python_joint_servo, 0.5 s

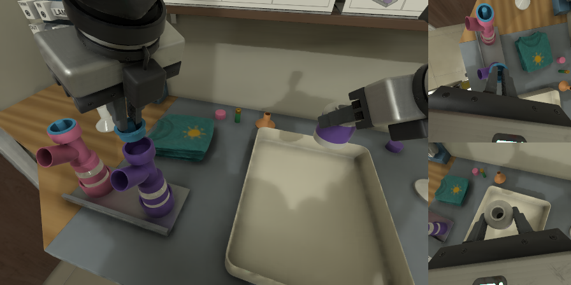R joints 125 54 -108 132 -101 58 -124, 429 -114 201, 58 33 -74, 48 -88 0, 52. L joints 134 40 -98 130 116 -107 147, 302 191 236, 19 38 -91, 89 -46 0, 11. Torso joints 375. Base. Head 15 43. Camera 120 21 394, 71 19 -68, 26 -97 0
right.servo_j([2.184, 0.945, -1.884, 2.304, -1.771, 1.004, -2.161])
right.gripper.move(0.052)
left.servo_j([2.333, 0.701, -1.704, 2.264, 2.018, -1.872, 2.562])
left.gripper.move(0.011)
torso.move(0.375)
base.move(0.000, 0.000, 0.000)
head.move(0.260, 0.752)

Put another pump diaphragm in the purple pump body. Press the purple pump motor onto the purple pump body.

right.servo_j([2.183, 0.944, -1.885, 2.304, -1.774, 1.004, -2.158])
right.gripper.move(0.042)
left.servo_j([2.400, 0.672, -1.870, 2.325, 1.982, -1.721, 2.578])
left.gripper.move(0.000)
torso.move(0.377)
